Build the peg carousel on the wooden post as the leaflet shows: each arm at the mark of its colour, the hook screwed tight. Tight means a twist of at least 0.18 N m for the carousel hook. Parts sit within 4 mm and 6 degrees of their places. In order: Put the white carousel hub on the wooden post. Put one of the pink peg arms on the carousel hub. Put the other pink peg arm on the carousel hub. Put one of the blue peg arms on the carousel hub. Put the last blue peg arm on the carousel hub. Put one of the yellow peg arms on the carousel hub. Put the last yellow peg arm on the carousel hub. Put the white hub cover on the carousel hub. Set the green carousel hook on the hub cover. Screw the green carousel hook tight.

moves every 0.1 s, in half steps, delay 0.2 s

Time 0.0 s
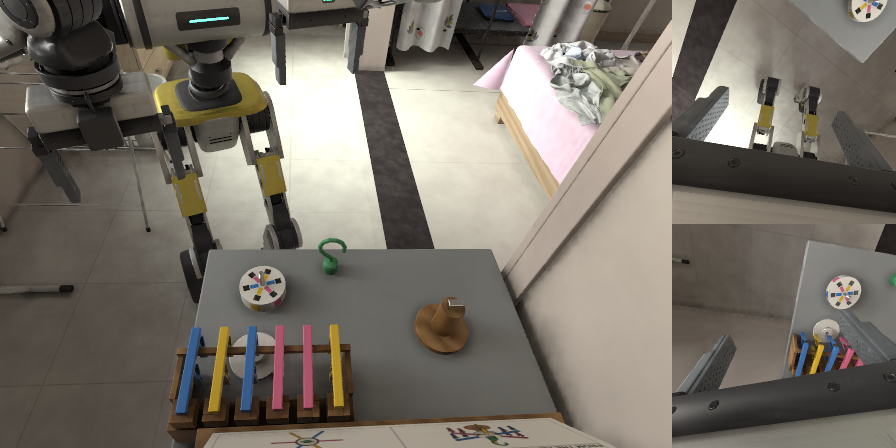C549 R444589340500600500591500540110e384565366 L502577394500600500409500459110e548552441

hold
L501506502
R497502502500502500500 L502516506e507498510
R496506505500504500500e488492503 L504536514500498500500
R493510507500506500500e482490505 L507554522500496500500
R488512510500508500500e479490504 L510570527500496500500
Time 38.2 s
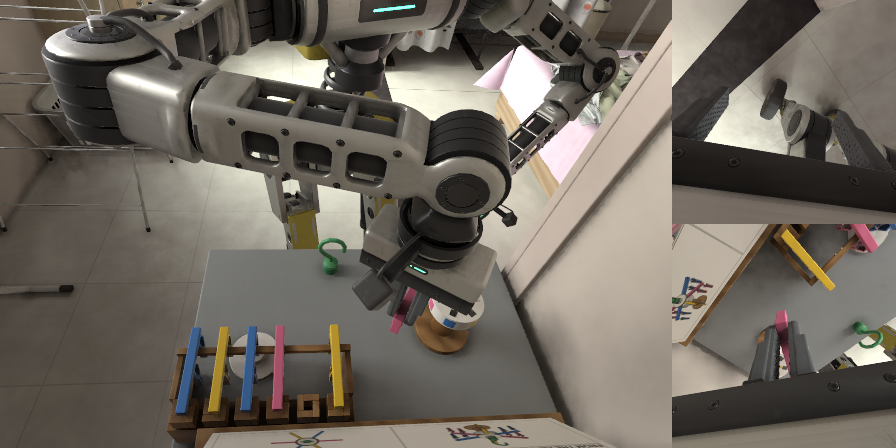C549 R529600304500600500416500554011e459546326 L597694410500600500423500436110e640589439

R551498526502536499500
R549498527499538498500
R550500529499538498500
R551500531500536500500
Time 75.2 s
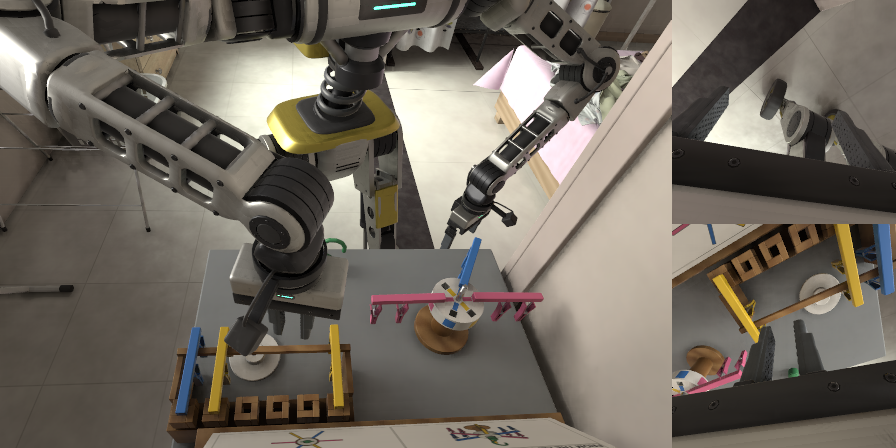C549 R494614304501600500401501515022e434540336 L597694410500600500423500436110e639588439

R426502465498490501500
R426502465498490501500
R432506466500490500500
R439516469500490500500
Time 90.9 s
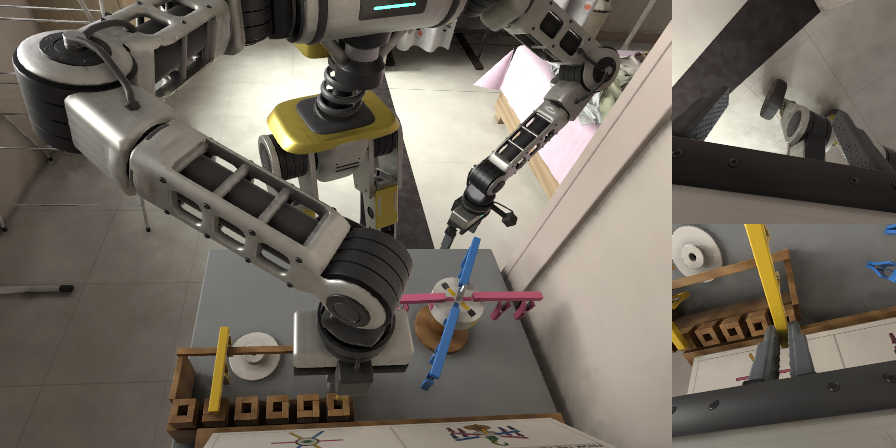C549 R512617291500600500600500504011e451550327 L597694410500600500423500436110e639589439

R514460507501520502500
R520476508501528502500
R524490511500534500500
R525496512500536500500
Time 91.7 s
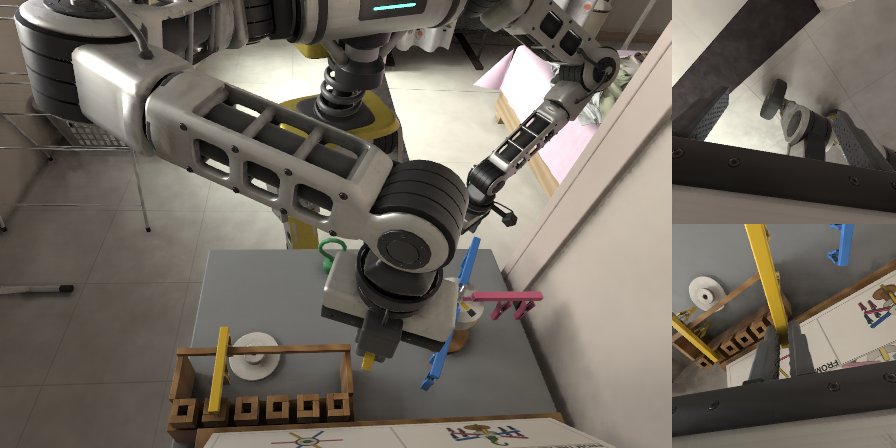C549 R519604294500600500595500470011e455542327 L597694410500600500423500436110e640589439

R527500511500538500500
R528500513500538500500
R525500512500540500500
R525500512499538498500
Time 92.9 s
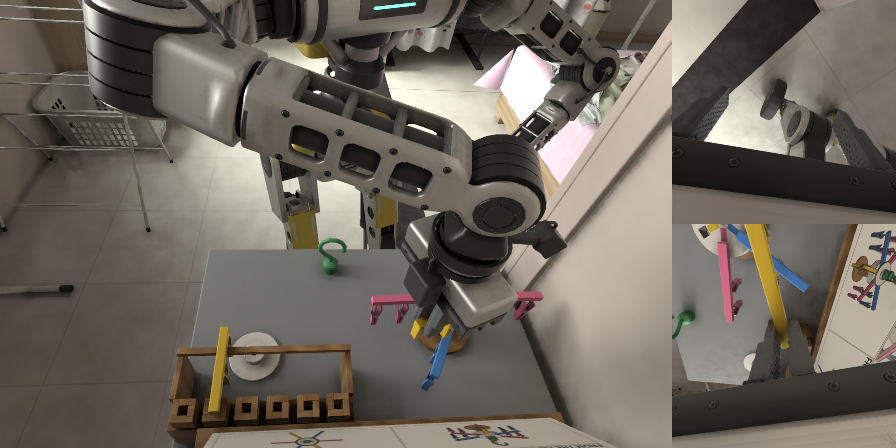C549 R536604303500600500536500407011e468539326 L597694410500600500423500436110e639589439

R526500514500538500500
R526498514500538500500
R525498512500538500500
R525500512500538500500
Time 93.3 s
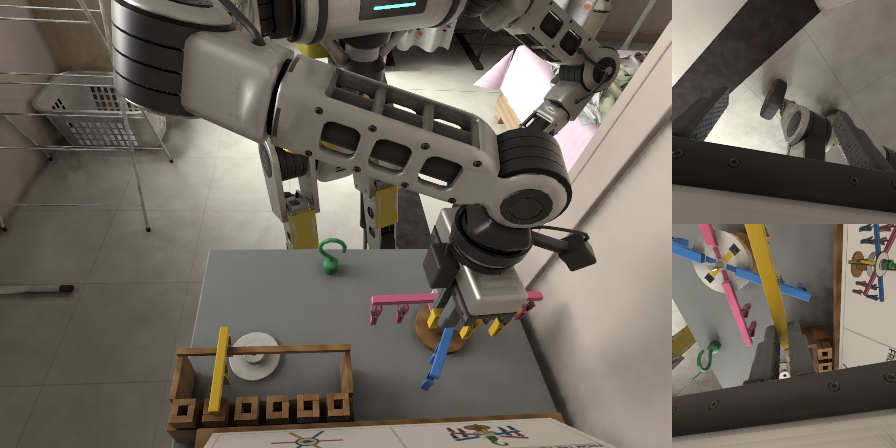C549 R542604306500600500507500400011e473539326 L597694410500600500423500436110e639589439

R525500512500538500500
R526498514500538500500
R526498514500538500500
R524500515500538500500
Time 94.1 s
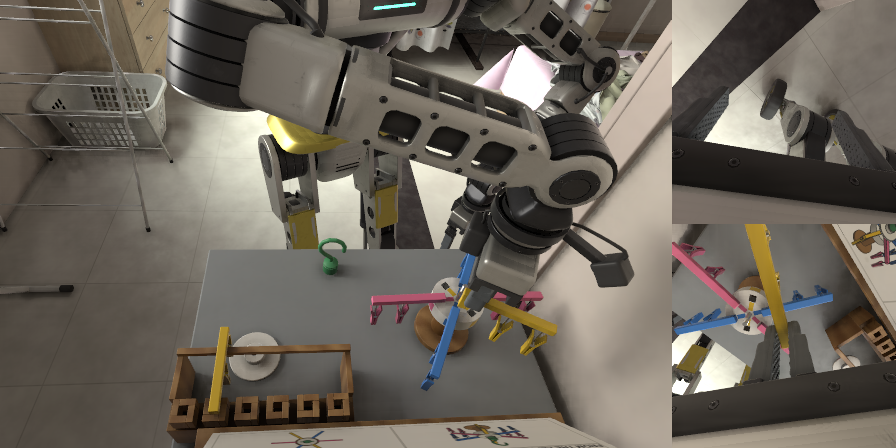C549 R552604311500600500455500411011e483537327 L597694410500600500423500436110e639589439

R527508516500540500500
R527518516499538498500
R524534515500532500500
R519546514500528500500
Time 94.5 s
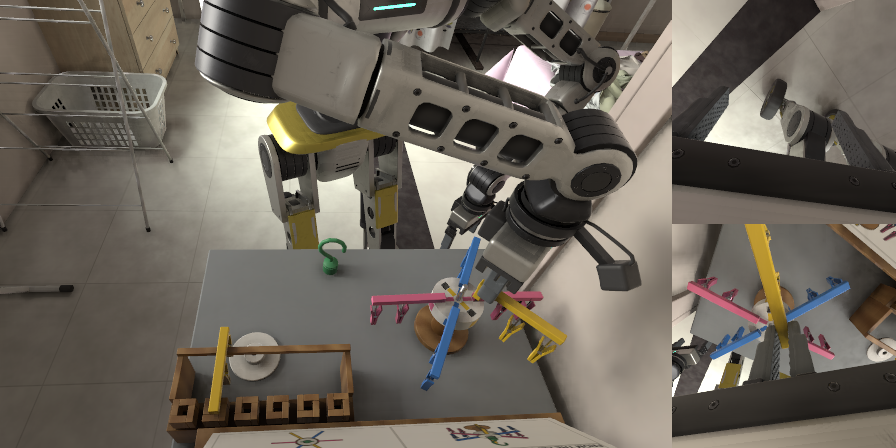C549 R559605315500600500428500430011e489536328 L597694410500600500423500436110e640589439

R514554510500520500500
R510552508500512500500
R504540502
R500526500
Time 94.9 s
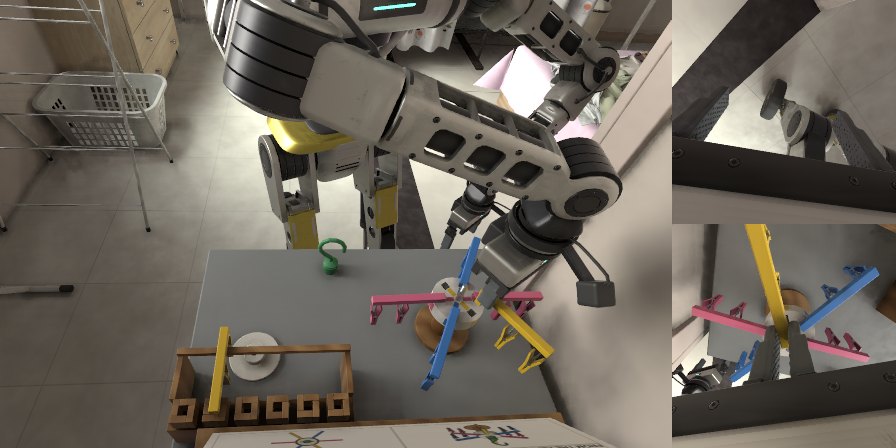C549 R562614317500600500417500444011e494540329 L597694410500600500423500436110e640589439

R500512500
hold
hold
hold
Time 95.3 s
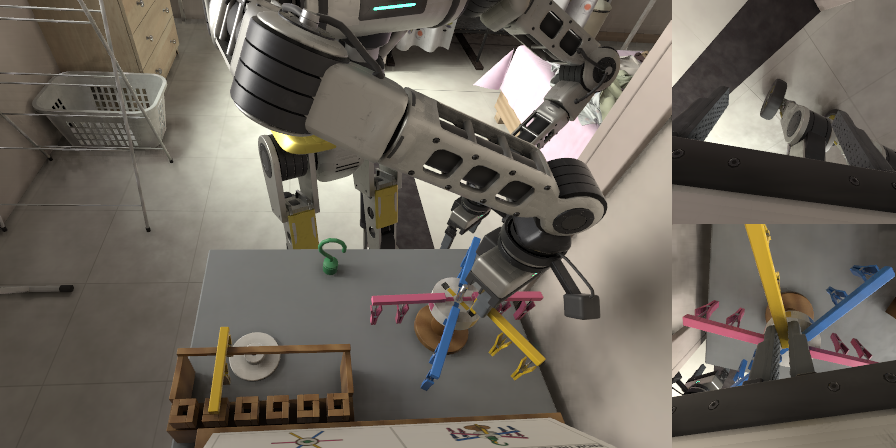C549 R563620318500600500416500445011e495543329 L597694410500600500423500436110e640589439

R499500498
R499504498
R497506499
R498506501
hold
R500504500
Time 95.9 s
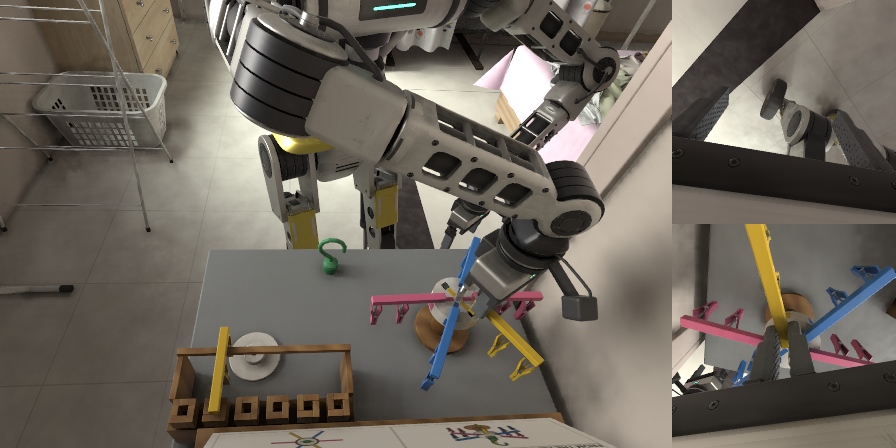C549 R563621318500600500416500445011e495544328 L597694410500600500423500436110e640589439

R500502500
hold
hold
R500500500
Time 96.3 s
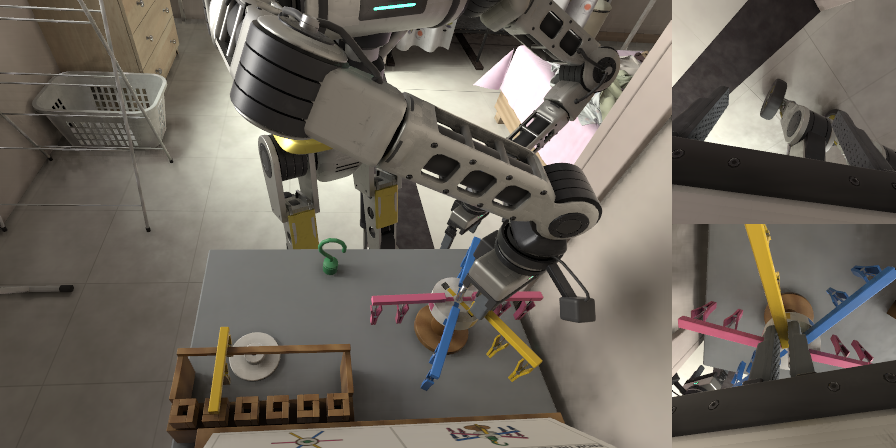C549 R563622318500600500416500445011e495544328 L597694410500600500423500436110e640589439

R500502500
R498504501
R498506501
R500506500
R500506500
R500504500
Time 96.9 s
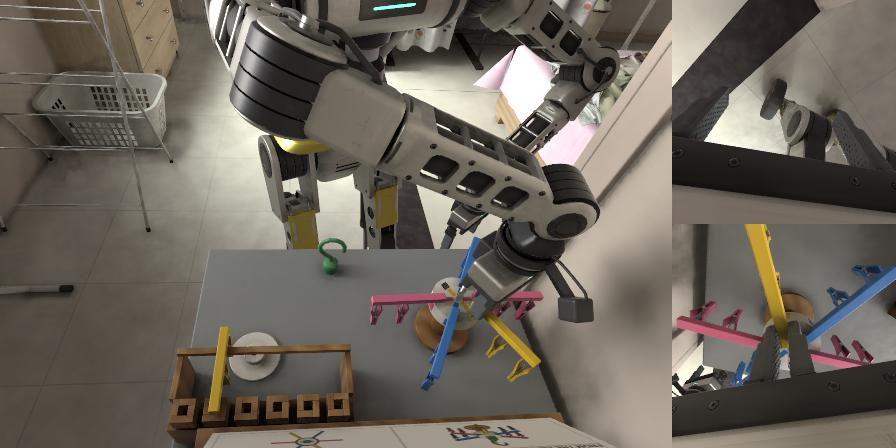C549 R562622318500600500416500445011e495544328 L597694410500600500423500436110e640589439

R500502500
R500502500
hold
hold
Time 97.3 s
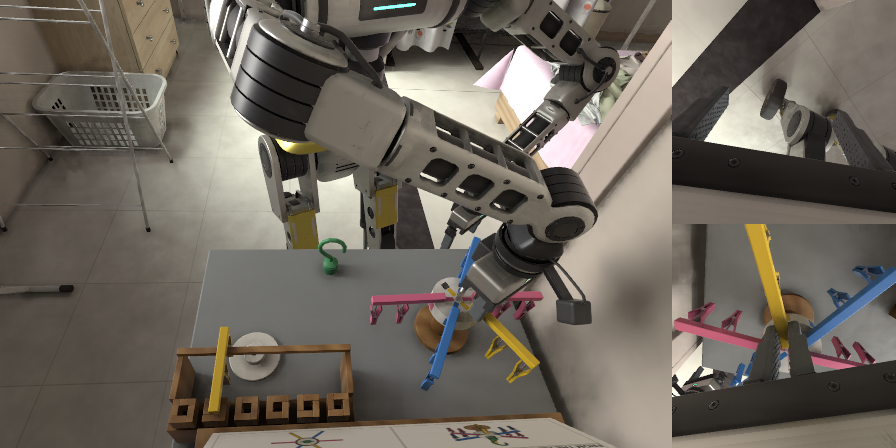C549 R563623318500600500416500445011e495545328 L597694410500600500423500436110e640589439

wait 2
R500502500
R500504500
R500508500
R500510500
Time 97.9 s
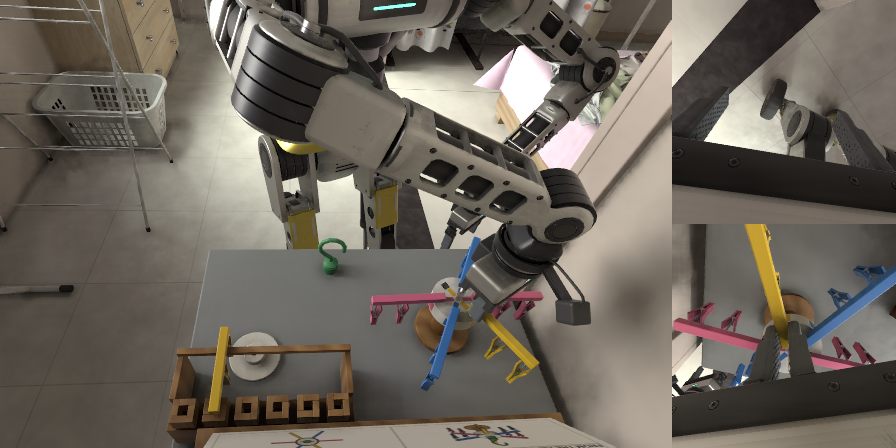C549 R563624318500600500416500445011e495545328 L597694410500600500423500436110e640589439

R500512500
R500512500
R500512500
R500510500
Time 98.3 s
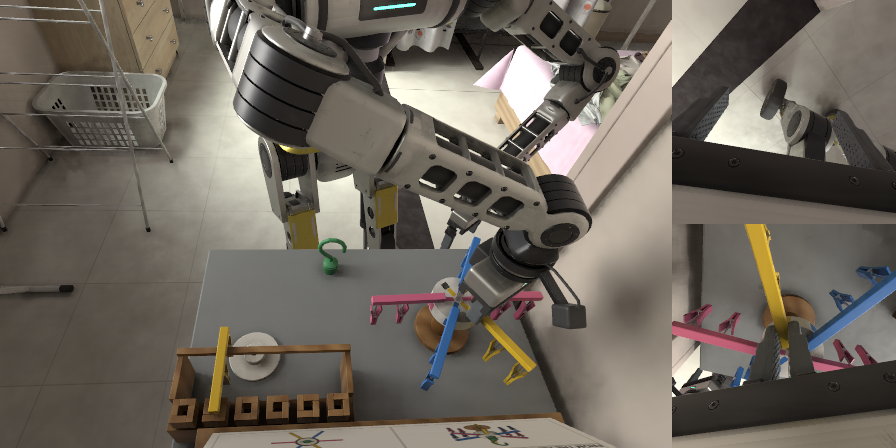C549 R563626318500600500416500445011e495546328 L597694410500600500423500436110e640589439

R500508500
hold
R500508500
hold
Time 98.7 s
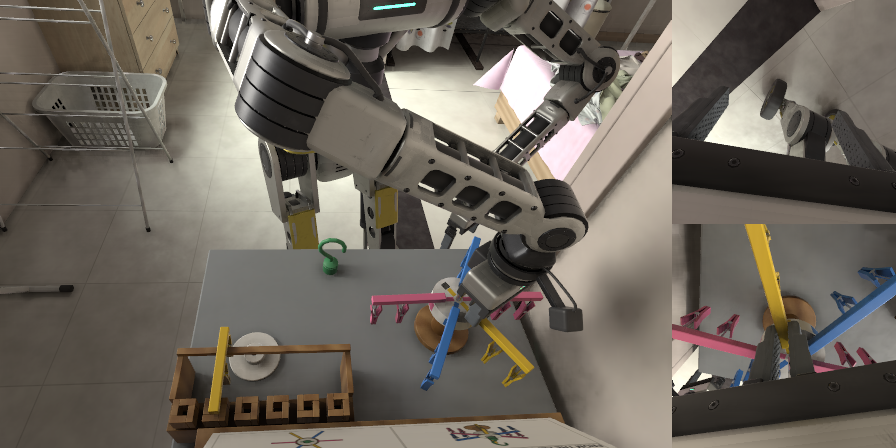C549 R563627318500600500416500445011e496547328 L597694410500600500423500436110e640589439

R498508501
hold
hold
R498506501
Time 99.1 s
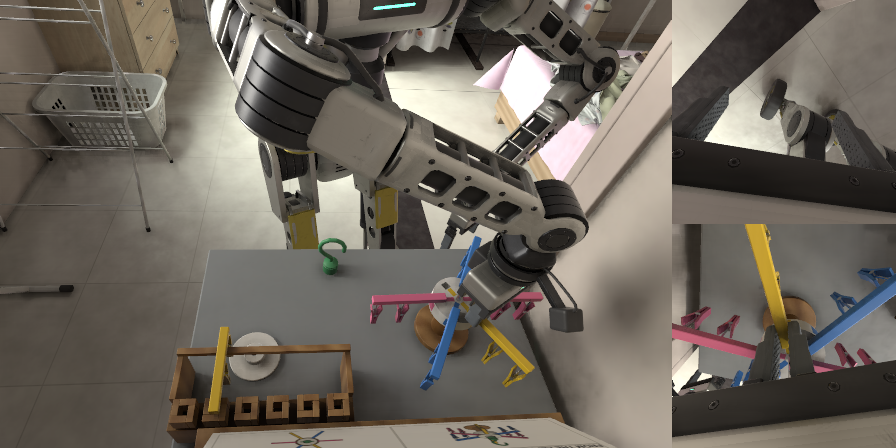C549 R563627318500600500416500445011e496547328 L597694410500600500423500436110e640589439

R498504501
R500502500
R500500500500500500515
R500500500500500500511
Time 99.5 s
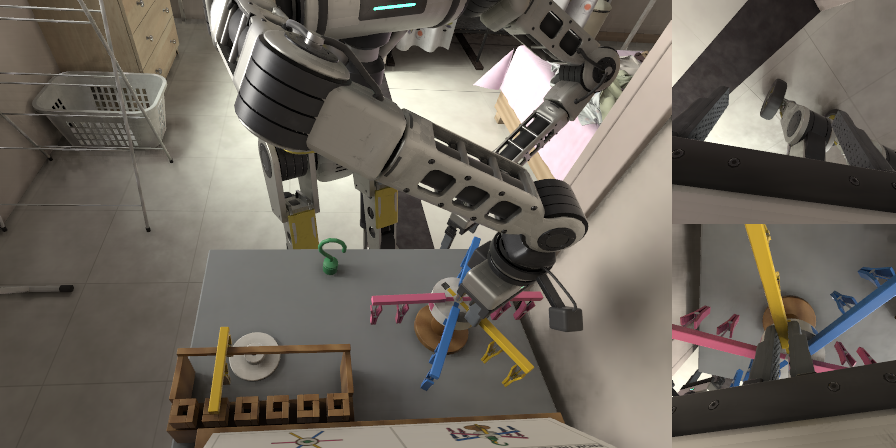C549 R563627318500600500416500445011e496547328 L597694410500600500423500436110e640589439

hold
hold
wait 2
R500492500
R499480498
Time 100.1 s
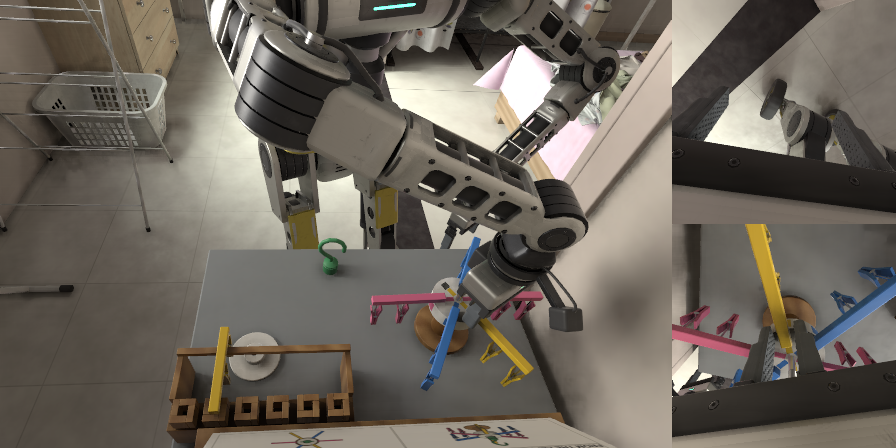C549 R563627318500600500416500445022e496547328 L597694410500600500423500436110e640589439

R497462499
R496448501
R484448498500502500500
R473456492500506500500
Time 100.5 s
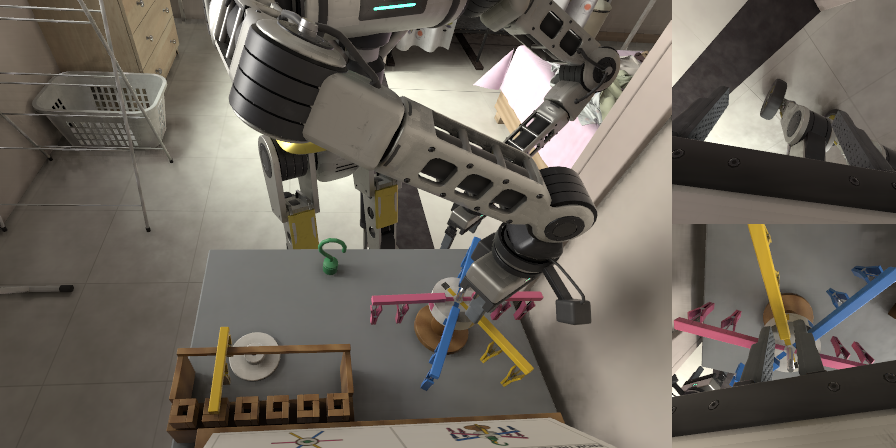C549 R562621318500600500416500445022e495545328 L597694410500600500423500436110e640589439

R451474484500508500500e455474494
R436490480500510500500
R428500478500512500500
R424502479501512502500
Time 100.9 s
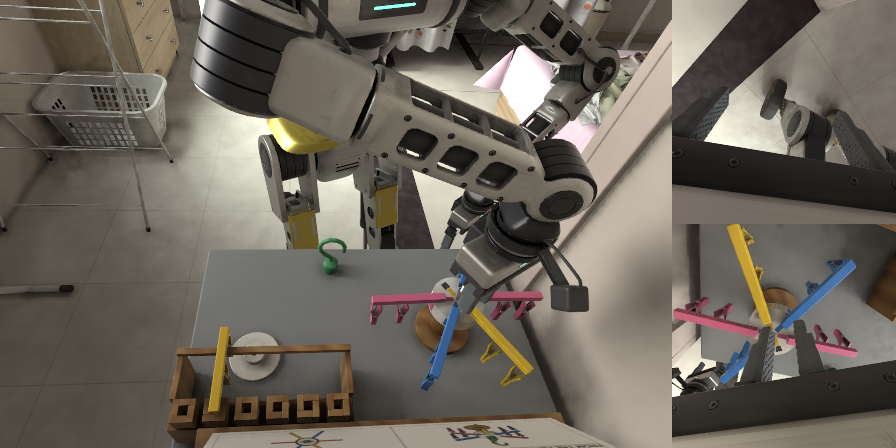C549 R554614315500600500414500449022e488539327 L597694410500600500423500436110e640588439

R424502479501512502500
R425504478500512500500
R427504476500510500500
R427502476500510500500
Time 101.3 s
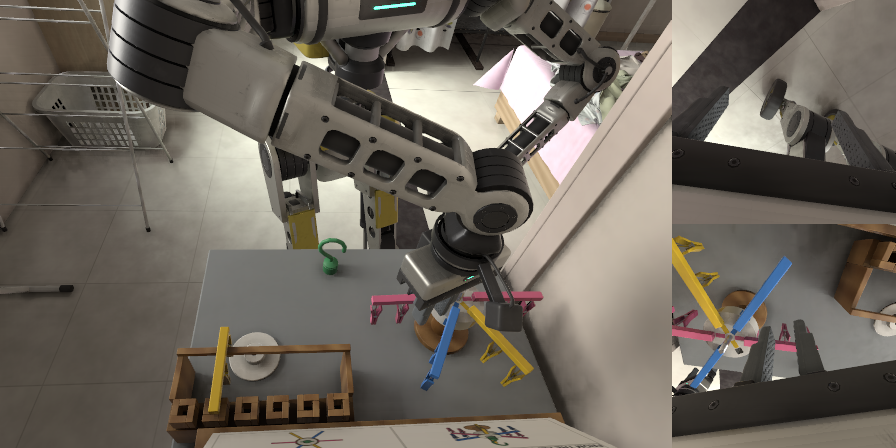C549 R540614311500600500410500456022e473537326 L597694410500600500423500436110e639588439

R427502476500512500500
R425502478501512502500e441498513
R424502479501512502500e441498515
R425502478500512500500e442502517
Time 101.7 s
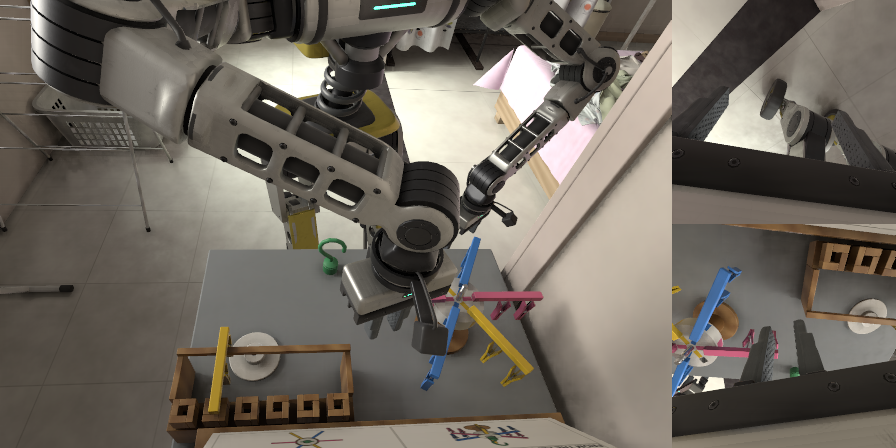C549 R524614306501600500407501464022e459538327 L597694410500600500423500436110e639588439

R424504479500512500500
R425504480500512500500
R426502479500512500500
R425502478501510502500
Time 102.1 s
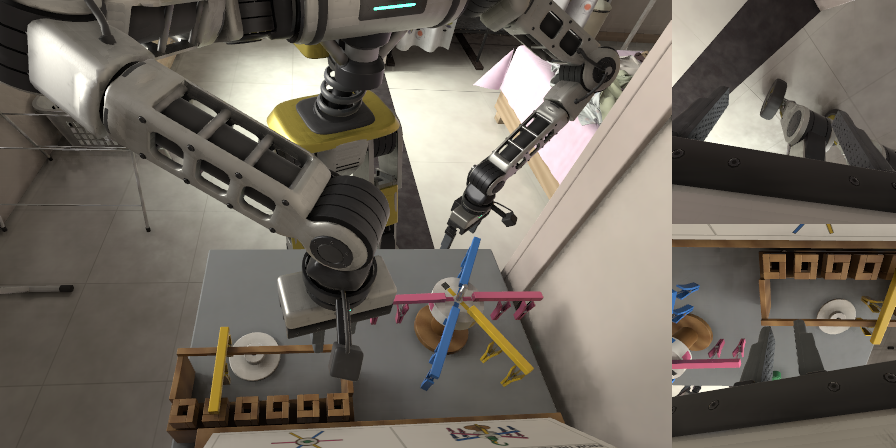C549 R508615302501600500404501472022e446538331 L597694410500600500423500436110e640589439

R426500475499510503500e451522523
R429500475498512501500
R430506477500512500500
R432514478500512500500
